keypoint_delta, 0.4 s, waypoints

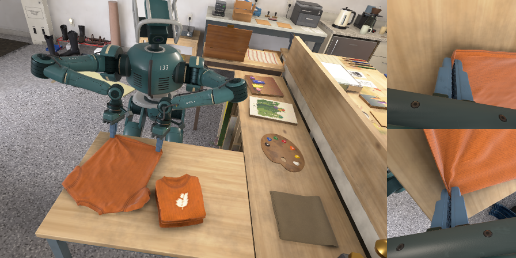R -290 764 890, -8 96 -25, -28 -26 -92, 2. L -68 763 821, -8 97 -25, -28 -26 -92, 3. Base. Camera 802, 7 61 79, 99 -12 0

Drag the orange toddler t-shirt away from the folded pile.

R503515514503500509505504517 L505516515504504513502500505 B500500500
